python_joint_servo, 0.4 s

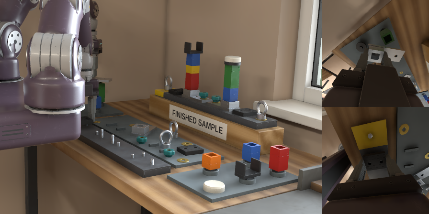R joints -57 44 11 90 0 36 -32, 307 185 45, 0 0 -100, 100 -2 0, 57. L joints 33 37 12 77 0 53 11, 461 454 135, 0 0 -100, 69 -72 0, 40. Torso joints 647. Base. Camera -398 -1258 448, 56 80 -22, 83 -56 4
right.servo_j([-0.990, 0.760, 0.195, 1.563, -0.007, 0.621, -0.559])
right.gripper.move(0.057)
left.servo_j([0.582, 0.652, 0.207, 1.349, 0.002, 0.932, 0.184])
left.gripper.move(0.040)
torso.move(0.647)
base.move(0.000, 0.000, 0.000)

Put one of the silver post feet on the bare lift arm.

right.servo_j([-0.989, 0.775, 0.202, 1.557, -0.007, 0.604, -0.560])
right.gripper.move(0.047)
left.servo_j([0.584, 0.650, 0.206, 1.349, 0.006, 0.934, 0.180])
left.gripper.move(0.030)
base.move(0.000, 0.000, 0.001)
